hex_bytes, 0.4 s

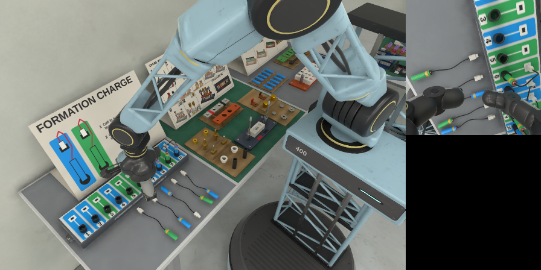R -179 770 557, -5 99 9, -50 -10 86, 23, tips 0 -24 158, 30 119 162, 0 22 160, -30 125 157. Base. Camera 915, 0 70 71, 100 -1 0

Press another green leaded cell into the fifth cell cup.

7C56D98667F07A0B98D96800800800800800800800800800800800800800800800
